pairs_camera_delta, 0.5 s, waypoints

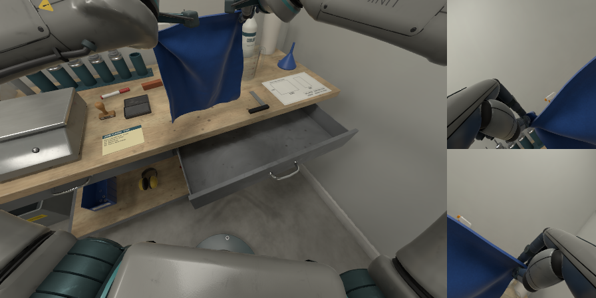R 49 -367 412, -11 -6 99, -15 -99 -8, 0, tips 16 43 122, 22 53 121, 3 50 124, -12 48 120, -28 50 106. L -177 -286 350, -23 -8 97, 26 96 14, 0, tips 17 -47 121, 16 -61 122, 7 -33 71, -8 -29 64, -17 -31 56. Camera 610, 0 -59 -81

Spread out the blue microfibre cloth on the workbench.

R: position x=+0 y=+0 z=+0 thumb thumb_x=+5 thumb_y=+37 thumb_z=-24 index index_x=-3 index_y=-19 index_z=-9 middle middle_x=+2 middle_y=-14 middle_z=-7 ring ring_x=+0 ring_y=+0 ring_z=+0 little little_x=+0 little_y=+0 little_z=+0 | L: position x=+0 y=+0 z=+0 thumb thumb_x=+4 thumb_y=-33 thumb_z=-21 index index_x=+7 index_y=+34 index_z=-16 middle middle_x=+0 middle_y=+1 middle_z=-1 ring ring_x=-1 ring_y=-1 ring_z=-1 little little_x=+1 little_y=+0 little_z=+1
